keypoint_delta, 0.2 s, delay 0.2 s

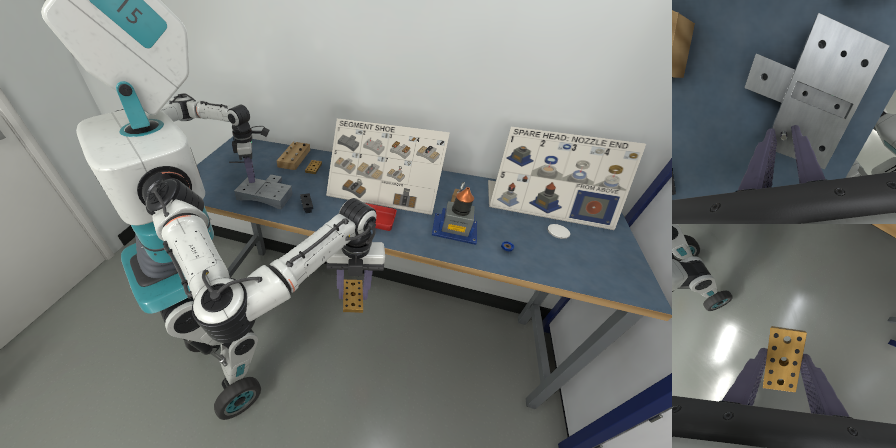R 42 679 492, 0 100 0, 100 0 -3, 50. L -344 719 1088, 0 100 0, 20 0 -98, 24. Base. Camera 779, 0 67 75, 100 0 0

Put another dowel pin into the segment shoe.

R500498500509500500489500501 L517463536502499496500499504 B500500500
